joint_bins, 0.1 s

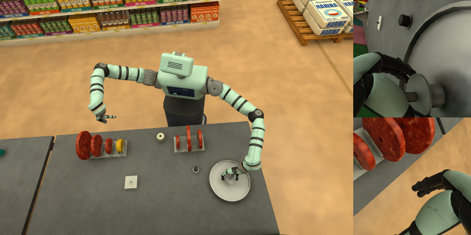R joints 150 88 -124 94 -126 139 -141, 455 -396 1065, -36 31 -88, 20 -90 -39, 81, tips 13 -10 103, 18 89 104, 3 89 105. L joints 62 77 -47 71 142 -70 -78, 623 395 849, 42 4 -91, -9 100 0, 69, tips 14 2 105, 20 -79 106, 5 -80 106. Torso joints 154. Base. Camera 935 207 2051, -49 -16 -86, -21 98 -6

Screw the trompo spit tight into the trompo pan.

128 128 128 128 128 128 128 255 128 128 128 128 128 128 128 128 128 127 130 128 132 125 134 132 219 128 127 128 128 128 128 128 128 128 128 128 128 128
